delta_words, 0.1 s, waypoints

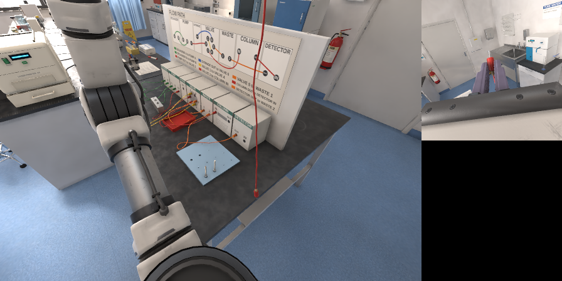R 72 -191 323, 99 -3 13, 13 0 -99, 11. Base. Head -8 44. Camera 659, 0 69 72, 100 0 0

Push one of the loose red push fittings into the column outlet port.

R left 20 down 2 away 23 ccw 5 tipright 1 close 11 B501500500 E504500
